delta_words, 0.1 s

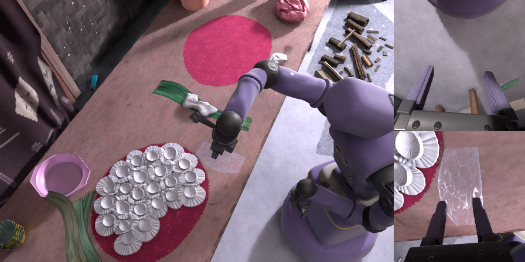R -25 864 469, -20 97 12, 47 -1 88, 35. L 257 1223 405, 1 100 0, 31 0 -95, 68. Camera 1725, -9 84 53, 99 10 0

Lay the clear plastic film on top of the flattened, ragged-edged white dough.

R right 1 down 21 away 2 tipnear 3 tipright 5 L right 0
